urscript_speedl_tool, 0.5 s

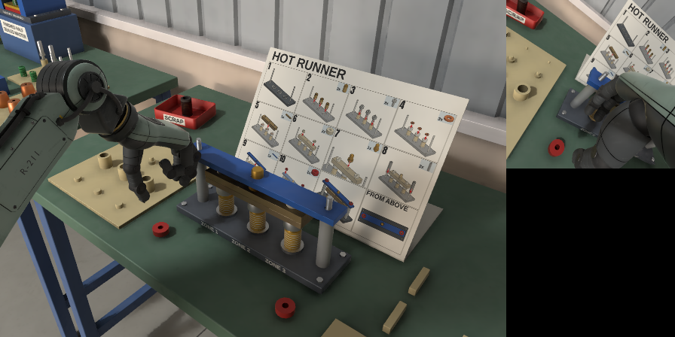R -166 478 663, 0 100 0, 73 0 69, 58, tips 19 17 148, 31 94 150, 8 95 150, -13 49 80. Base. Camera 597, 0 56 83, 100 1 0

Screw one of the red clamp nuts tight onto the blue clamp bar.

speedl(in_tool([0.025, -0.027, 0.132, 0.00, 0.00, 0.10]), a=5)
rq_move(126)
set_thumb([0.000, 0.000, 0.000])
set_index([0.000, 0.000, 0.000])
set_middle([0.000, 0.000, 0.000])
set_ring([0.000, 0.000, 0.000])
set_base([0.000, 0.000, 0.000])
